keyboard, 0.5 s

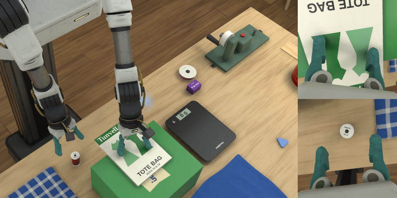R -153 1056 610, 25 94 -23, -69 0 -72, 72. L 49 986 566, 15 91 -39, -93 0 -36, 72. Camera 1149, 8 79 61, 100 -9 0

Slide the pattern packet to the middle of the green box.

L> d38 s46
